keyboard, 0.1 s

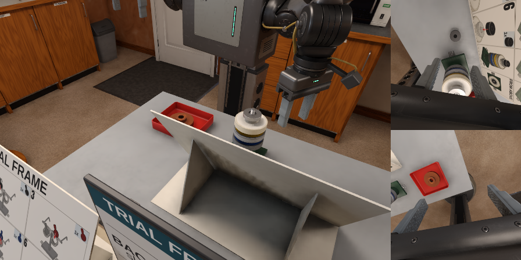R -189 183 776, 0 100 0, -76 0 65, 110. L 234 345 475, 0 100 0, -89 0 -46, 55. Camera 553, 1 63 78, 100 -1 0

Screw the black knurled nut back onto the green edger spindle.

L> d3 f8 s3 q4
